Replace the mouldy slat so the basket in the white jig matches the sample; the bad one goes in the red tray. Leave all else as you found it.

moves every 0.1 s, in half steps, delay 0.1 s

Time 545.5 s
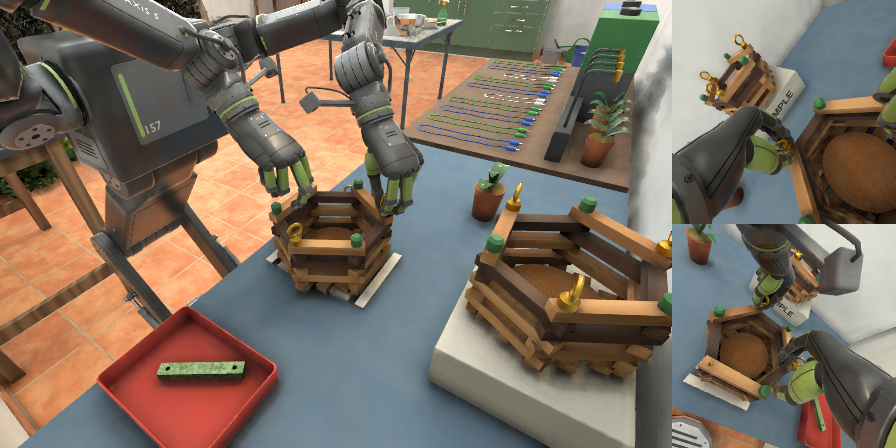C539 R480582370500600499584500445034t515523624i524571626m507572626r490540566l479539560e413494337 L521590371500600500447500585009t514466625i524444625m506441625r490457556l478458551e513527468

hold
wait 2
R496508502 Lt501491497
R495518504502498499500 Lt500496499i499502500m500502499
R495520504 Lt500501500i500499500m500499500
R497514503500500500500 L498496501t500503500i500497500m500497500
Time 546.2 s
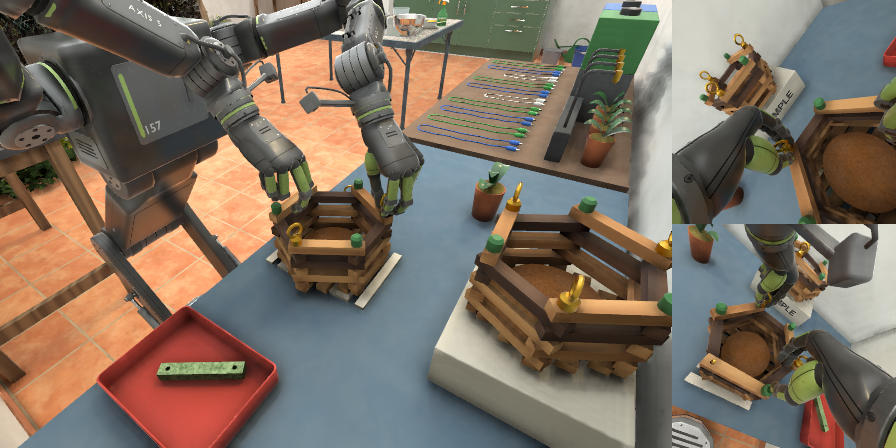C539 R480585371500600500584500446034t515523624i524571626m507572626r490540566l479539560e415495336 L521590371500600500447500585010t514467625i524443625m506441625r490457556l478458551e513527468

R496512502 L499486503501498502500t500504500i500495500m500496500
R496514502 L500478504507494506500t500512500i501487500m500488500r500501502l500501501
L504478498521482515500t500509500i500486500m500488500r500502506l500500503
R497514499 L507482491534472525500i499492500m500493500r500501504l500501503
L504486490535474527500i499498500m500499500r500503504l501503504
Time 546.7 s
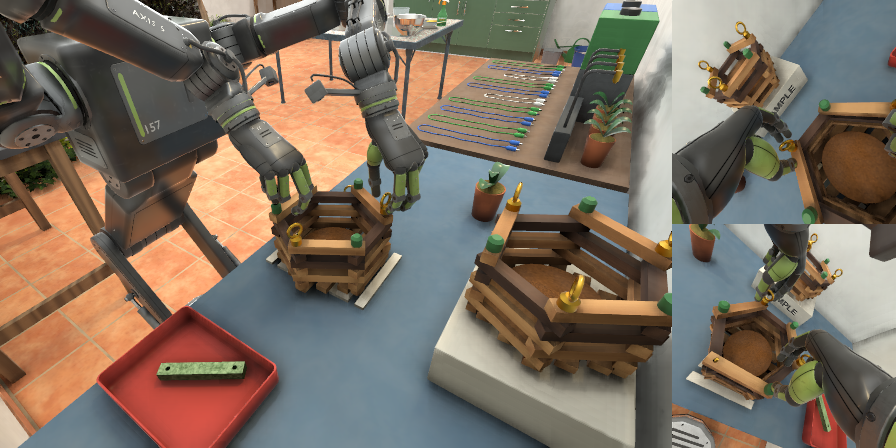C539 R480586371500600500584500446033t513523624i524571626m507572626r490540566l479539560e416496336 L522585372488598514438482576035t514478625i524428625m506427625r490458560l478459554e511524460

Rt503499501 L503492492526480522500t501491500i499505500m500505500r500501506l501502506
L501494497513490512500t501492500
Lt501493499i500504500m500505500
Lt500495499i500504500m500505500
Rt503500501 Lt500496500i500504500m500505500
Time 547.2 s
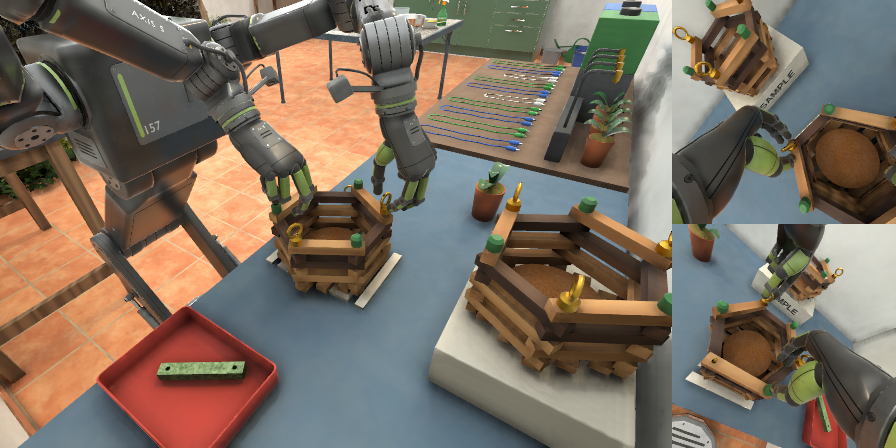C539 R480586371499600501584501446034t514522624i524571626m507572626r490540566l479539560e416496336 L521584371476594524434466567020t515469624i523434625m506434625r490459566l479461560e509524453

Li500505500m500505500
Lt500497500i500505500m500505500
Lt500496500i500505500m500505500
Lt500496500i500505500m500505500
Lt500496500i500505500m500505500
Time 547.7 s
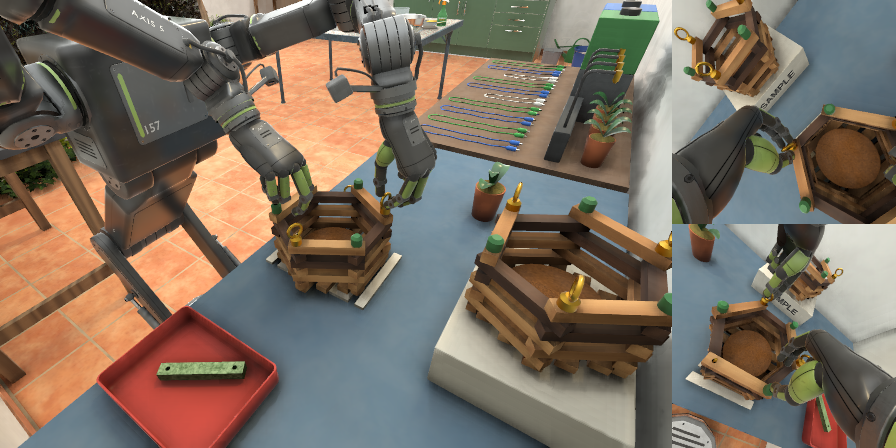C539 R480586371499600501584501446034t514522624i524571626m507572626r490540566l479539560e416496336 L521584371476594524434466567007t515464624i523441625m506442626r490459566l479461560e509524453

Rt504499501 Lt500496500i500505500m500503500
Lt500495500i500500499m500500499
Lt500494498i499503499m500504498r500500499l500500499
Lt501488495i499506498m500507497r500500497l500500497
Lt502484493i498510497m500510496l501500497
Lr500500497
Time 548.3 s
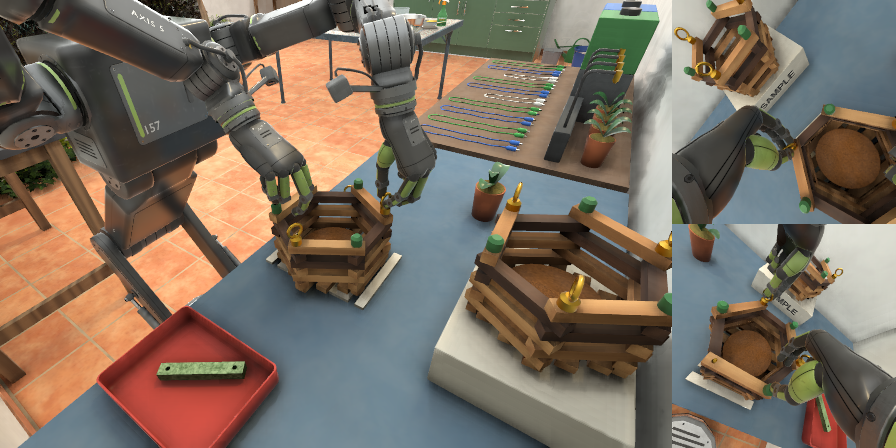C539 R480586371499600501584501446034t514522625i524571626m507572626r490540566l479539560e415496336 L522584371476594524434466567002t516461624i524443626m506444625r490459564l479461558e509524453

Lt501484494r500500497l501499498
Rt504500500 Ll500500498
Lr500500497l500500498
Ll500500498
Lr500499497l500499498
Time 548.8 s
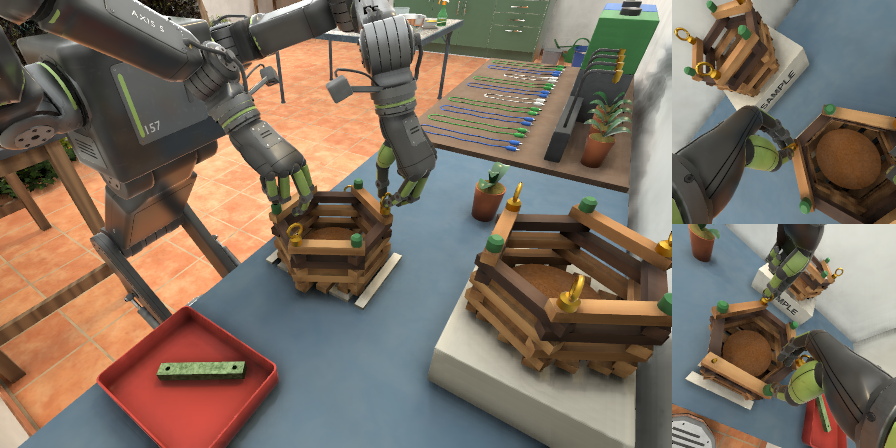C539 R480586371499600501584501446034t515522624i524571626m507572626r490540566l479539560e415496336 L522584371476594524434467567001t516461624i523444625m507444625r490460560l479460554e509524453

Rt505500501
Li499508497r500499498l500499498
hold
Lr499499498
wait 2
L497498499500524500500
Rt505500500 L496496500500552500500e504512498
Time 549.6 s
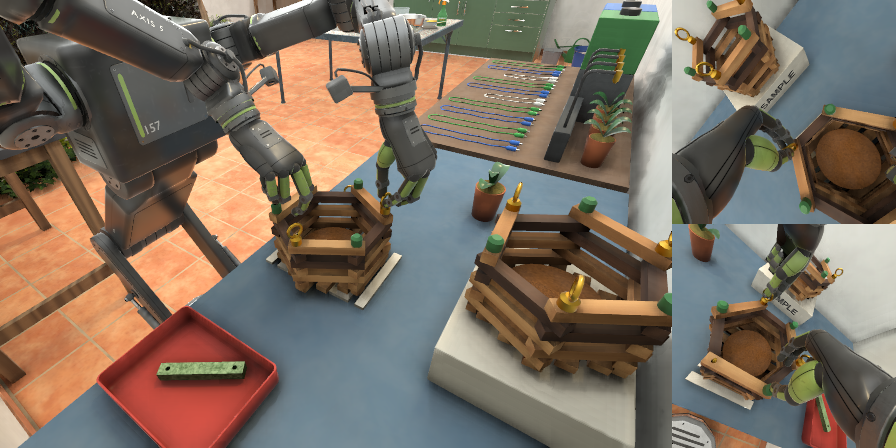C539 R480586371499600501584501446034t515522625i524571626m507572626r490540566l479539560e415496336 L522584371477594524436467569001t516461624i523444625m507444625r490458556l478459551e510525453

L493496499501576502500
L493498499501594502500
L491498499500604500500e504528483
L492496501500606500500e500524478
L493496503500604500500e498526473
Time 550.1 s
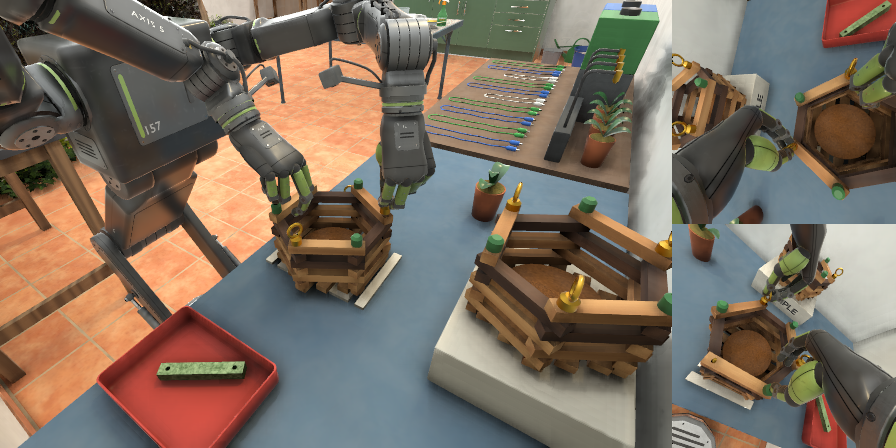C539 R480586371499600501584501446035t515522624i524571626m507572626r490540566l479539560e416496336 L521584371502594534506466594001t516461624i523444625m507445625r490458556l478459551e511532450

Rt505501501 L493498503500604500500e493520466
L493496505500606500500
L493496505500602500500
L496498506500584500500
L498498505500564500500t501487496i499506498m499505498r500499500l500499500
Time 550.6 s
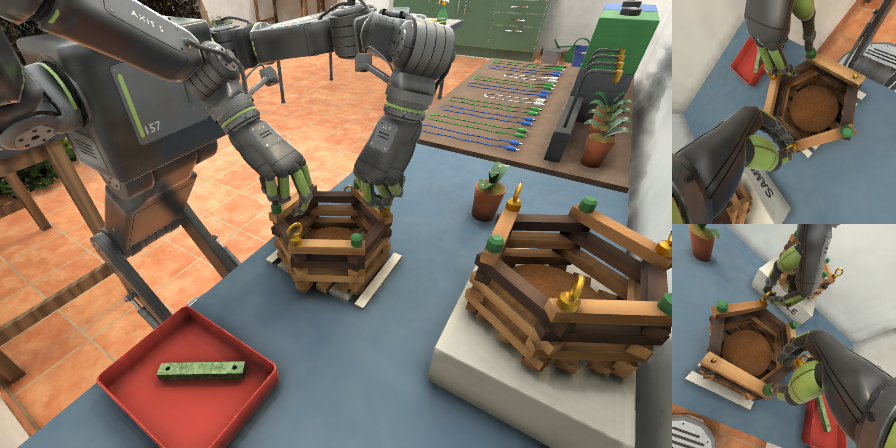C539 R480586371499600501584501446034t515522624i524571626m507572626r490540566l479539560e415496336 L521585371529594517581466548001t516461624i523444625m507446625r490458556l478459551e509537442

L499496503499536498500t500496498i500502499m500502499l500499500
Lt500501500i500499500m500499500r500501500l500501500
Lt500503500i500497500m500496500r500501500l500501500
Lt500504500i500495500m500494500
Lt500516499i501483499m500484500r500500503l501500502
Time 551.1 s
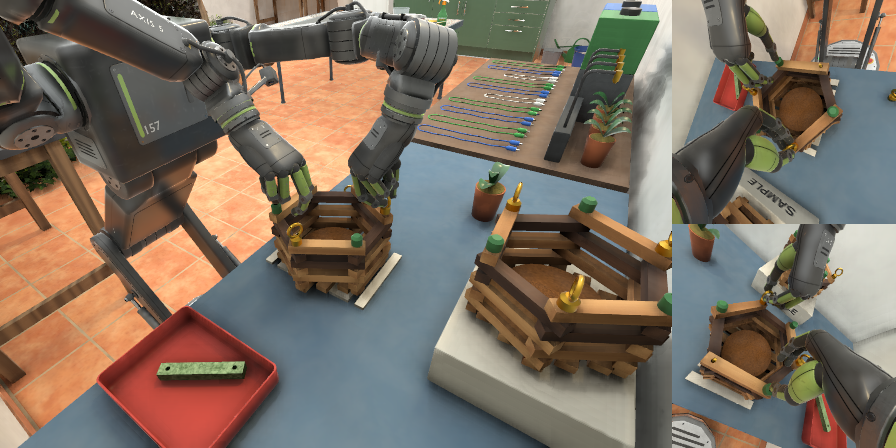C539 R480586371499600501584501446034t515523624i524571626m507572626r490540566l479539560e415496336 L521584371532594510589466529007t516464625i524442626m507443625r490458556l478459551e508537441

Lt499522500i500480500m500479500r500501504l501501505
Rt504500501 Lt499517500r500501507
Ll500501502
Lr500500504l500500502
hold
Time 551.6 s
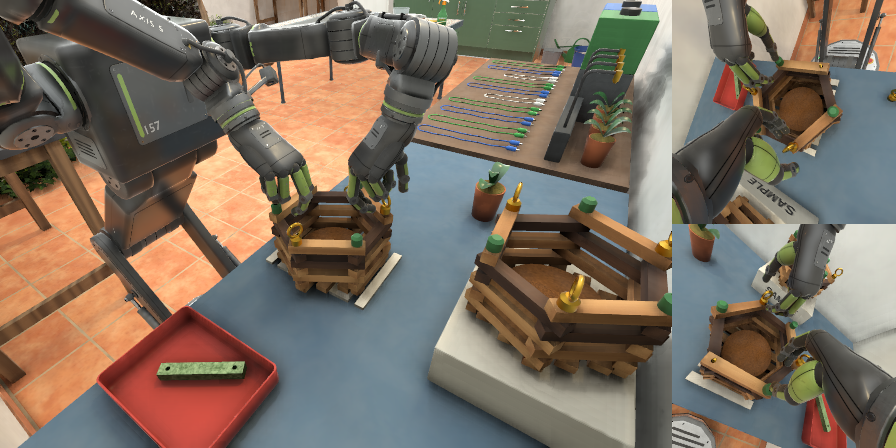C539 R480586371499600501584501446034t515523625i524571626m507572626r490540566l479539560e415496336 L521584371532594510589466529049t515485624i524421625m507421625r490460564l478460556e508537440

Rt504500500 Lr500500502
L498500501500496500500m499500500l501500502
L500500500500476500500e502492506
L502500499500450500500
L501498497500422500500
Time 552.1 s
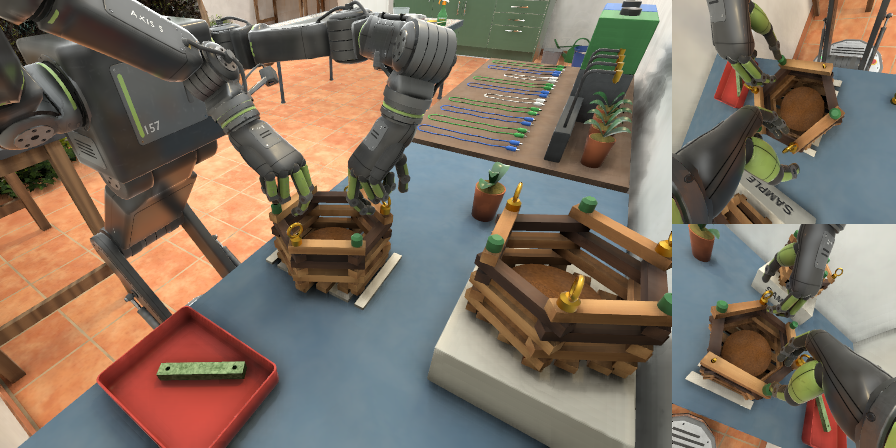C539 R480586371499600501584501446034t515523624i524571626m507572626r490540566l479539560e415496336 L521585371531594515585466541050t515486624i524421625m506421625r490460566l479460559e509536442

L503498497500404500500e510488530
L506498498500396500500l500501501
L504498498500394500500
Rt503500501 L504498500500394500500e503472529
L507500501500394500500
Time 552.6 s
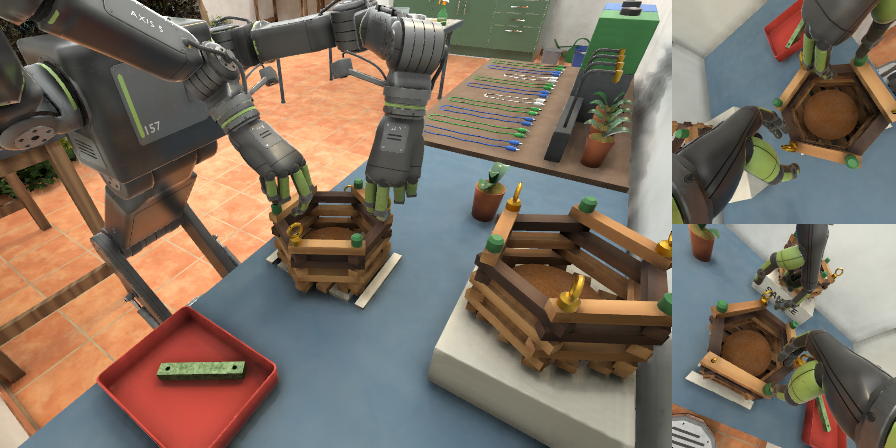C539 R480586371499600501584501446034t515522624i524571626m507572626r490540566l479539560e415496336 L521585371507594534518465592050t515486624i524421625m506421625r490460566l479461560e511532451

L505498502500394500500
L505500502500394500500e492466507
L505498502500394500500
L504498505500394500500t500495500i500505500m500505500
L503500507500394500500e485470484
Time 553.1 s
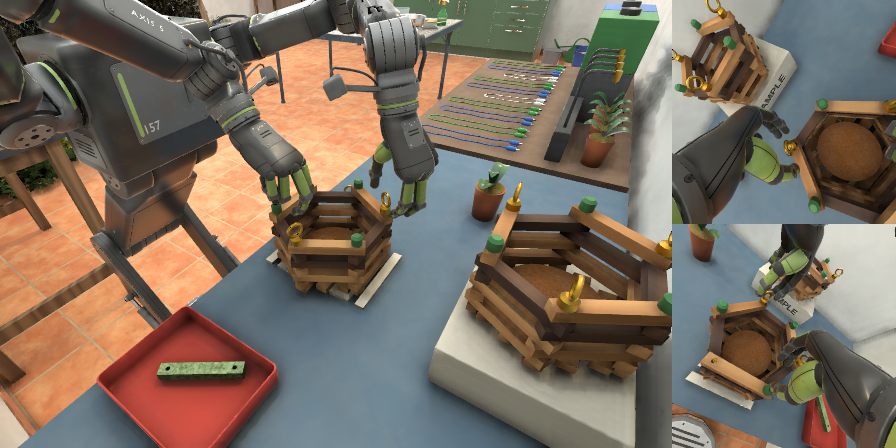C539 R480586371500600501584501446034t515523625i524571626m507572626r490540566l479539560e416496336 L522585371475594524431466564049t515485624i524421625m506421625r490460566l478461560e509523452

L502498506500394500500t500495500i500505500m500505500e482470477
Rt504499500 L500498506500394500500t500496500i500505500m500505500
L500498506502396499500t500496500i500505500m500505500
L500498506502412499500t500496500i500505500m500505500e484490470
L497498503500436500500t500496500i500505500m500505500
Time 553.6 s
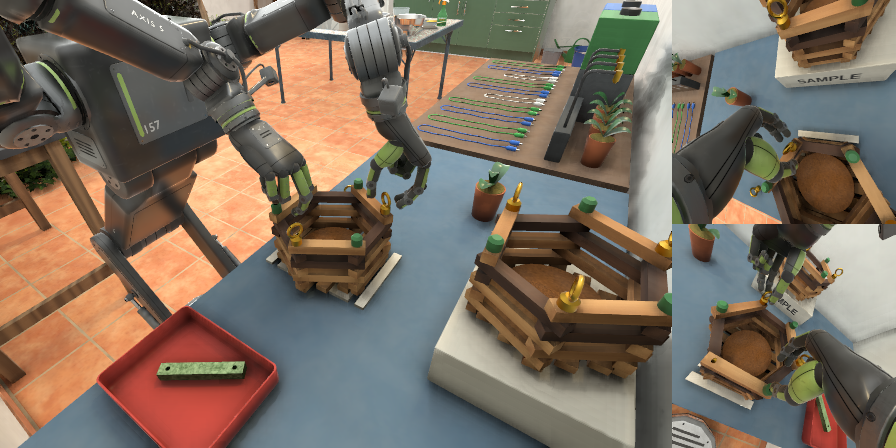C539 R480586371499600501584501446034t515522624i524571626m507572626r490540566l479539560e416496336 L522585372467594492409466478033t515478625i524430626m506430625r490460566l478461560e504518445

L497498503500466500500t500495500i500505500m500505500
Lt500495500i500506500m500505500
Lt500495500i500506500m500505500
Rt503500501 Lt500495500i500506500m500505500
L500500500500500500500t500495500i500506500m500505500
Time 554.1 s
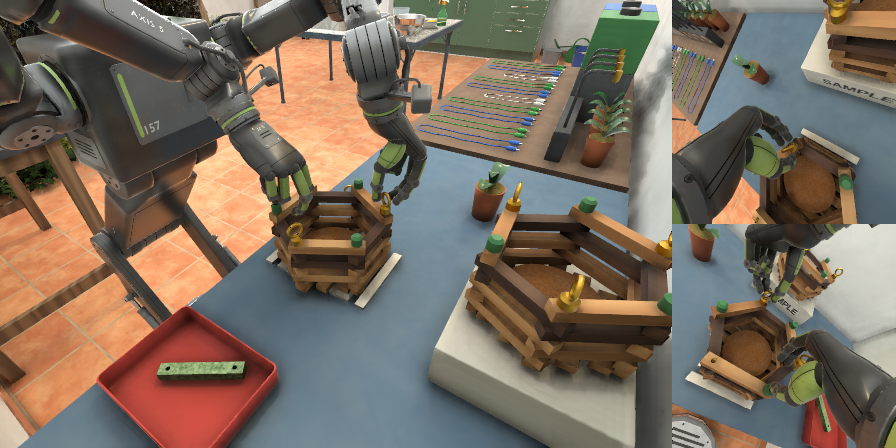C539 R480586371499600501584501446034t515522624i524571626m507572626r490540566l479539560e416496336 L522584372470594485416466459018t515471625i524439626m506438625r490460566l478461560e504518444

Lt500495500i500506500m500505500
Lt500495500i500506500m500505500
Lt500495500i500506500m500505500
L498498501t500495500i500501499m500505500
Lt500498500i499504499m500501500
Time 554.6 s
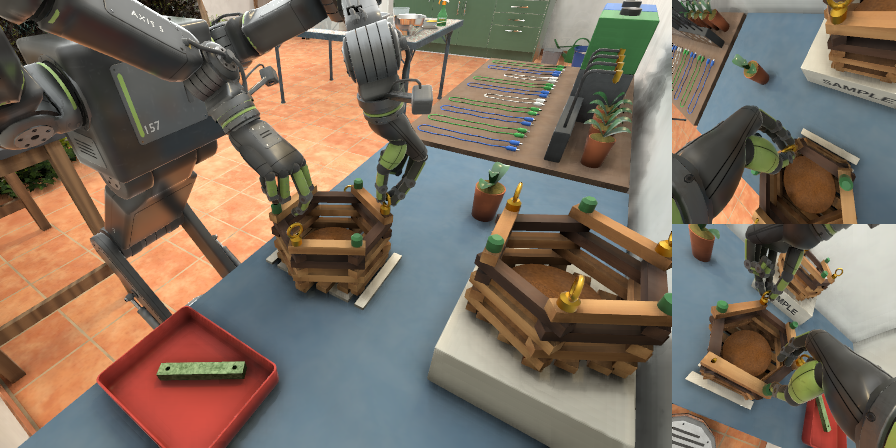C539 R480586371499600501584501446034t515522624i524571626m507572626r490540566l479539560e416496336 L522585372470594485416466458004t515464625i524446627m506444626r490460566l478461560e504518444

Lt500492497i499506498m500503498r500500499l500499499
Lt501486495i498510497m500506496r500500497l501500497
L498498501500504500500t502483493i497511496m500509495l501499497
L497498499500524500500r500500497
L498498496498550501500r500500497l501500497
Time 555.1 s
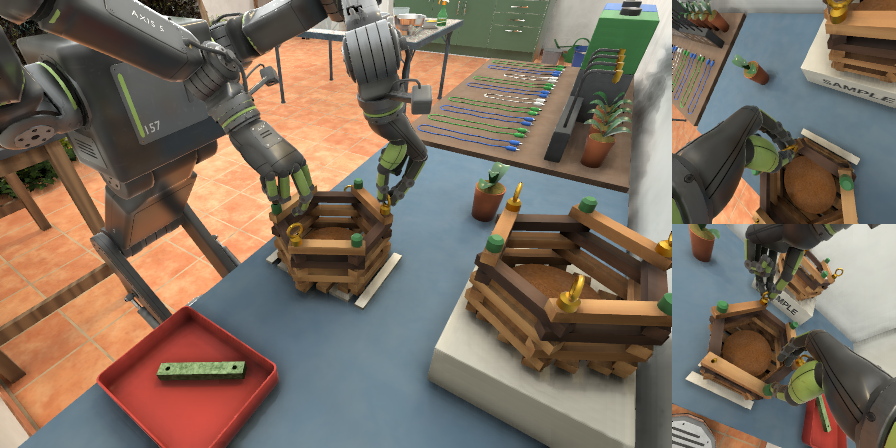C539 R480586371499600501584501446034t515522624i524571626m507572626r490540566l479539560e416496336 L522585372469594486414466461001t515462624i524447626m507445625r490460563l479461557e504518444

L498498494499578503500l500500498e512506523
L498498494501598502500r500500497l500500498
L495498493498606501500r500499497l500500498
L493498494498606501500e516522524
L492498497498608501500r500499497l500499498e514522518
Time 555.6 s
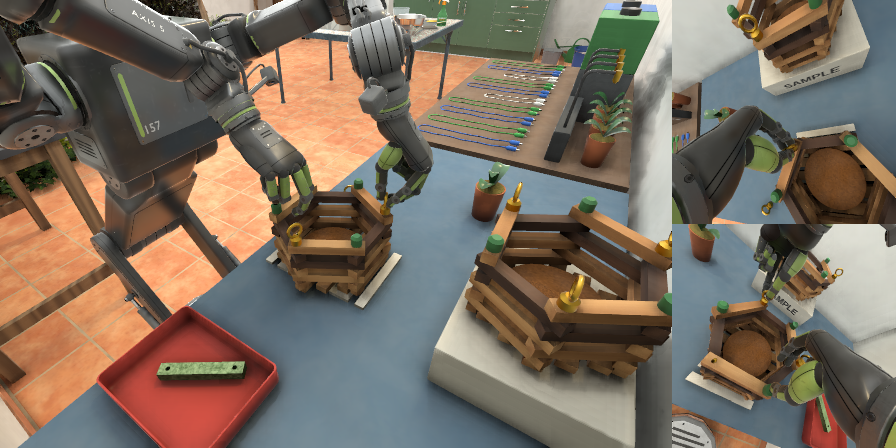C539 R480586371499600501584501446035t515522624i524571626m507572626r490540566l479539560e415496336 L522585371469594513413466536001t516462624i524446626m507445625r490459559l479460554e508522451

Rt504500501 L490498497498608501500
L488498498498606501500
L489498500501606502500t501485494r500499499l500499499e509534494
Rt505501500 L489498500501606502500e504530488
L490498502501608502500e501528480
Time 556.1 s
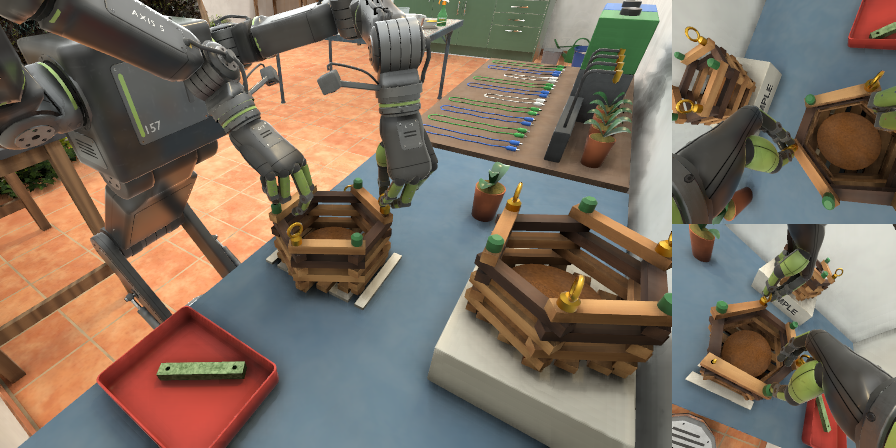C539 R480586371499600501584501446035t515522625i524571626m507572626r490540566l479539560e415496336 L521585371495594534485466593001t515463624i523447626m507446625r490458556l478459551e511530452

L491498504500608500500e500528472
L493498505500606500500e496526469
L494498507501606502500e491522463
L496496506500602500500e489514461
L496496506500586500500
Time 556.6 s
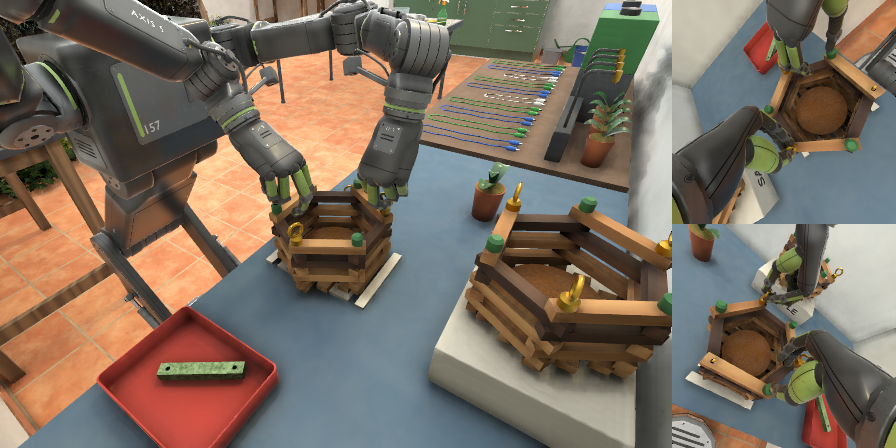C539 R480586371499600501584501446034t515522624i524571626m507572626r490540566l479539560e415496336 L521585371526594522571466562001t515463624i523447626m507446625r490458556l478459551e509536444

Rt503501501 L498496505500564500500t502487496i499507497m499505498r500499500
L499496503500536500500t500496499i500502499m500502499
Lt500501500i500499500m500499500r500501500
L501498502t499503500i500497500m500497500r500501500
Rt503500500 Lt499505500i500496500m500495500
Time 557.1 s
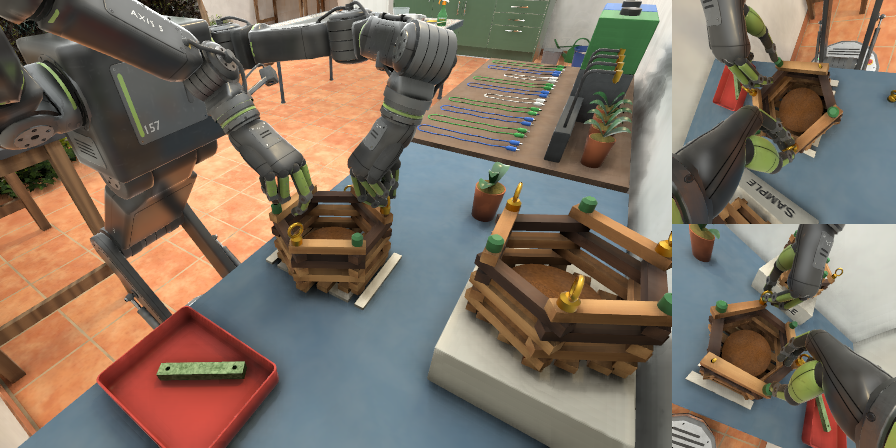C539 R480586371499600501584501446034t515523625i524571626m507572626r490540566l479539560e415496336 L520585371532594510590467529004t515465624i524445626m507445625r490458556l478459551e508537441

Lt500517500i500481499m500483500r500500503l500501501
Lt500520500i500475499m500478501r500501504l501502505
Lt500515500i499481499r500501507l500501504
Li499492500m499491500l500501503
Li500499500r500500504l500500502
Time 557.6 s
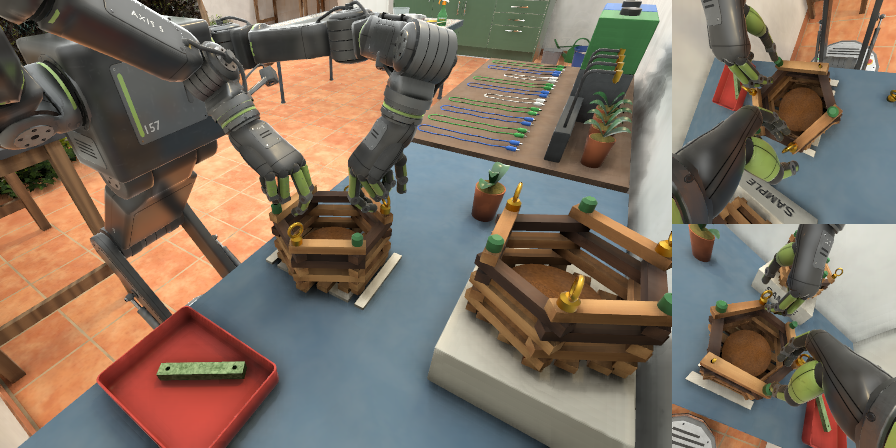C539 R480586371499600501584501446034t515522624i524571626m507572626r490540566l479539560e416496336 L521585372532594511589466529048t515485625i524420625m507422626r491459562l478460555e508537441

hold
Lr500500502l501500502
L500498500500496500500
L499498498500476500500l500500502
L501498497500450500500e505492517
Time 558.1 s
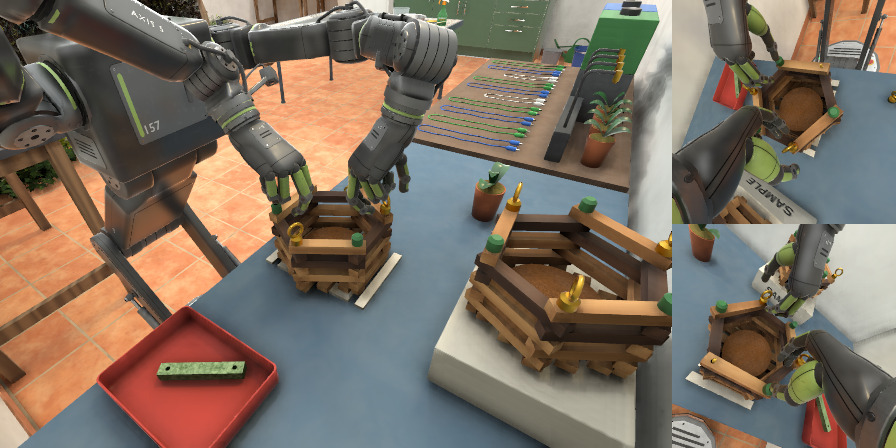C539 R480586371499600501584501446034t515522624i524571626m507572626r490540566l479539560e416496336 L521585371531594513587466536050t515486625i524421625m506420625r491459566l479461558e508537441

L504498498500422500500
L503498497500404500500
L503498497500396500500e509482533
L504498498500394500500
Rt503500501 L506498500500394500500
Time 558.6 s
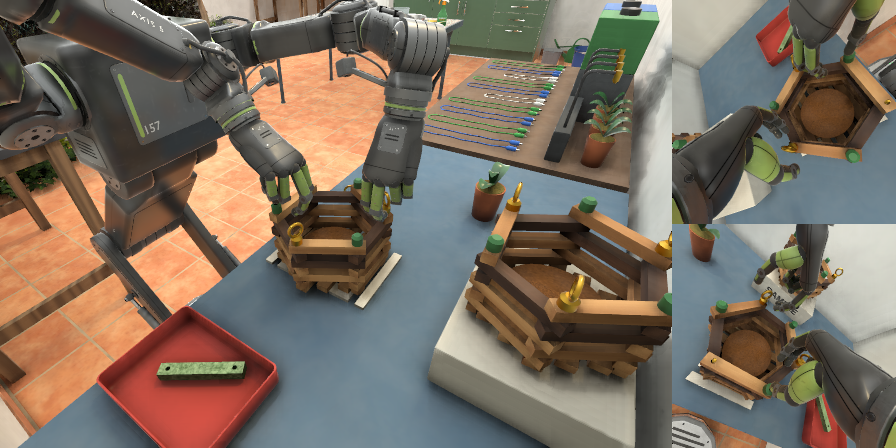C539 R480586371499600501584501446034t515522624i524571626m507572626r490540566l479539560e415496336 L521585371510594533527466590050t515486625i524421625m506420625r491459566l478460559e511533449

L506500500500394500500e499468518
L505500502500394500500
L506498504500394500500
L504498505500394500500e489466500
L503498503500394500500t500495500i500505500m500505500
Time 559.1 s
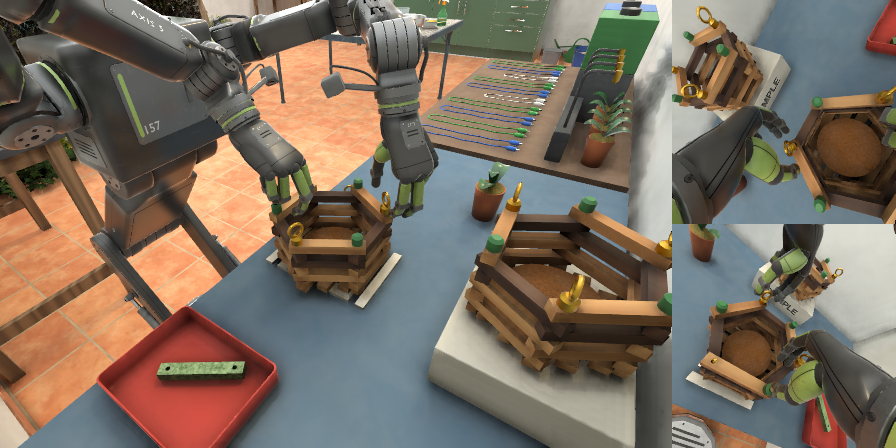C539 R480586371499600501584501446034t515523624i524571626m507572626r490540566l479539560e415496336 L522585371477594526438466571050t515486625i524421625m506420625r491459566l478460559e509524453

L504498505500394500500
L502500506502394499500t500495500i500505500m500505500e483476474
L500498506502394499500t500496500i500505500m500505500
L500498506500396500500t500496500i500505500m500505500e481482469
L499498507500414500500t500496500i500505500m500505500
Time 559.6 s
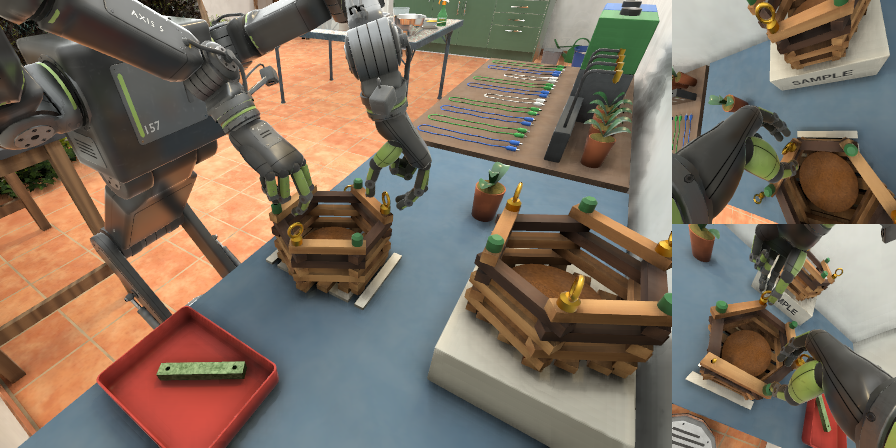C539 R480586371499600501584501446034t515523625i524571626m507572626r490540566l479539560e415496336 L522585372466594494407466486035t515479625i524429625m506429625r491459566l478460559e505518447

L498498505502436499500t500495500i500505500m500505500
L499498503500466500500t500495500i500505500m500505500
L500500500500490500500t500495500i500505500m500505500
Lt500495500i500505500m500505500
Lt500495500i500505500m500505500
